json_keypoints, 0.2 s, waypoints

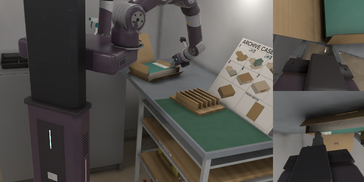R 540 -251 62, 50 62 -61, -81 57 -9, 0. L 435 -3 32, 54 -27 -80, -61 -78 -15, 78. Base. Camera -1028 -681 552, 86 35 -38, 40 -92 5
{"right": {"points": [480.5, -325.1, 135.0, 548.5, -257.0, 62.6, 532.2, -245.5, 60.9]}, "left": {"points": [370.6, 29.9, 127.6, 405.2, -41.2, 24.8, 465.3, 35.3, 39.1]}, "base": [0.0, 0.0, 0.000]}

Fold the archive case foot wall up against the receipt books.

{"right": {"points": [481.4, -324.9, 131.9, 549.2, -257.4, 58.8, 532.6, -245.6, 57.1]}, "left": {"points": [374.7, 18.1, 130.3, 410.4, -46.7, 26.2, 467.1, 17.9, 42.1]}}
